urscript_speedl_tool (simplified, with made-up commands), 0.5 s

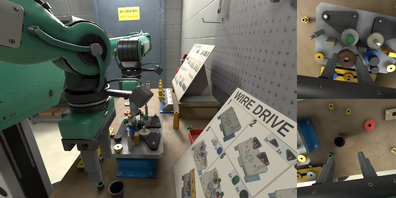R -99 216 231, 0 100 0, -7 0 -100, 48. L -60 235 509, 0 100 0, -7 0 -100, 38. Base. Camera 379, -1 36 93, 100 4 0

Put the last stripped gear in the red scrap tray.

right: speedl(in_tool([0.001, 0.000, 0.000, 0.00, 0.00, 0.00]), a=5)
right: rq_move(143)
left: speedl(in_tool([0.194, 0.020, -0.006, 0.00, 0.00, 0.00]), a=5)
left: rq_move(189)
set_base([0.000, 0.000, 0.000])
